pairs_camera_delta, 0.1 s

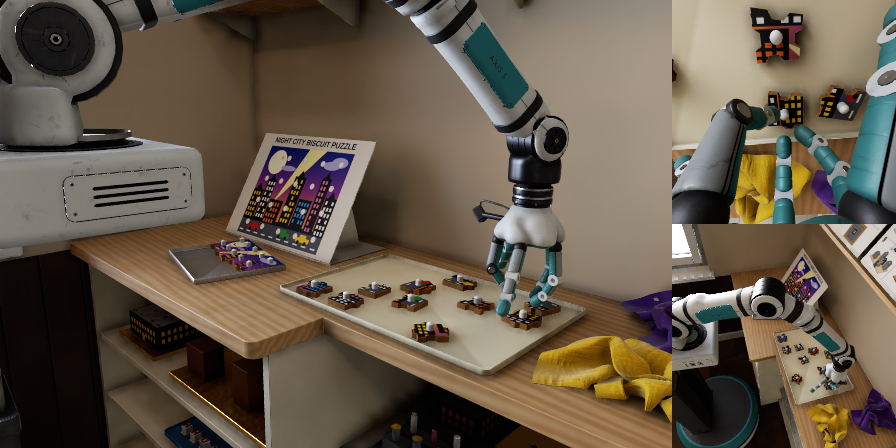R 307 114 887, 0 97 23, 96 6 -27, 24, tips 0 -20 147, 113 -37 129, 12 17 147, -12 16 147, -111 -36 131. Base. Camera 371, 0 -97 -23

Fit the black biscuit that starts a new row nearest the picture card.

position x=+1 y=+8 z=+1 grip=-2 thumb thumb_x=+0 thumb_y=+2 thumb_z=+0 index index_x=+0 index_y=+0 index_z=+0 middle middle_x=-1 middle_y=-2 middle_z=+0 ring ring_x=+1 ring_y=-1 ring_z=+0 little little_x=-2 little_y=-1 little_z=-3 | base forward=+0 left=+0 turn_left=+0.0
